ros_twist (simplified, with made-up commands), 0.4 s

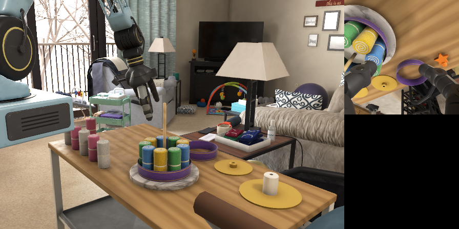R 614 63 198, 17 -19 -97, 76 65 0, 72, tips 0 -55 176, 30 125 157, 0 40 178, -30 125 157. Camera -226 -736 473, 75 61 -24, 64 -77 1

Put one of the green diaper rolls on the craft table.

twist: {linear: {x: -0.187, y: -0.044, z: -0.025}, angular: {x: -0.13, y: -0.13, z: -0.03}}
gripper: {position: 0.052}
thumb: {thumb_x: 0.000, thumb_y: 0.030, thumb_z: 0.000}
index: {index_x: 0.000, index_y: 0.000, index_z: 0.000}
middle: {middle_x: 0.000, middle_y: 0.000, middle_z: 0.000}
ring: {ring_x: 0.000, ring_y: 0.000, ring_z: 0.000}
